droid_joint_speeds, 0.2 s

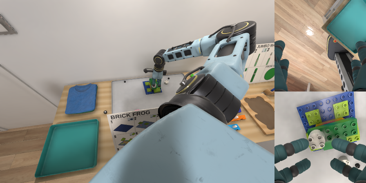R joints 18 97 -55 102 89 -53 61, 331 -505 86, 0 0 -100, 60 -80 0, 30, tips 19 -23 109, 19 23 109, -19 23 109, -19 -23 109. L joints 78 64 -54 100 -91 115 -56, 456 341 370, 0 0 -100, 0 -100 0, 112, tips 19 66 131, 19 -66 131, -19 -66 131, -19 66 131. Torso joints 727. Base. Head -48 55. Camera 101 -54 676, 38 -43 -82, -74 -67 0

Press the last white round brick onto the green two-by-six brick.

[-0.02, 0.12, -0.16, -0.50, 0.53, 0.14, -0.88, 0.73, 0.000, 0.000, 0.000, 0.000, 0.000, 0.000, 0.000, 0.000, 0.000, 0.000, 0.000, 0.000, 0.00, 0.00, 0.00, 0.00, 0.00, 0.00, 0.00, 0.00, 0.000, 0.000, 0.000, 0.000, 0.000, 0.000, 0.000, 0.000, 0.000, 0.000, 0.000, 0.000, 0.000, 0.000, 0.000, 0.00, 0.00, 0.00]
